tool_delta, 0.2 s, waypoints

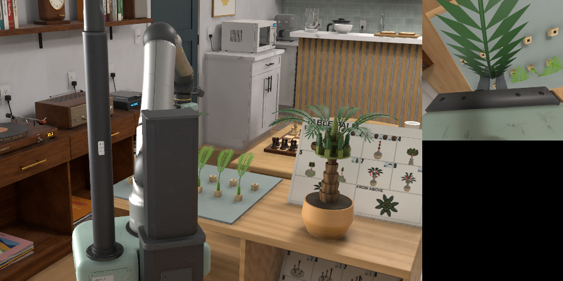R -98 518 1838, -1 100 -1, 76 1 -65, 11. Base. Camera 686, 0 28 96, 100 -2 0

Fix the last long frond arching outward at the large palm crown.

R502540466500500523489 B500500500
